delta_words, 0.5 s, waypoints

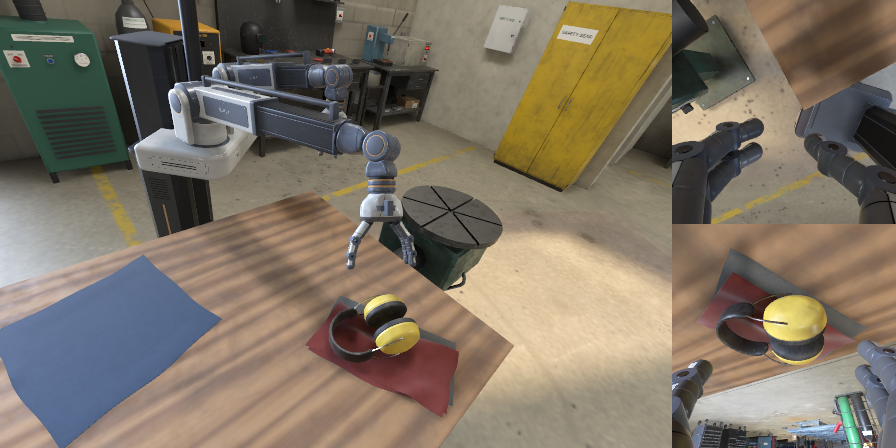R 164 452 491, 13 84 -52, 97 -1 23, 122, tips 0 -70 145, 12 69 146, -12 69 147. L 35 440 1001, 0 100 0, -99 0 -16, 34, tips 0 26 145, 12 -25 147, -12 -26 147. Camera 609, 8 60 80, 99 -14 0

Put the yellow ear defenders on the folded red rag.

R left 76 up 40 away 75 tipaway 14 tipleft 3t500499500i500500500m500500500 L left 1 open 1t500500500i500500499m500500500
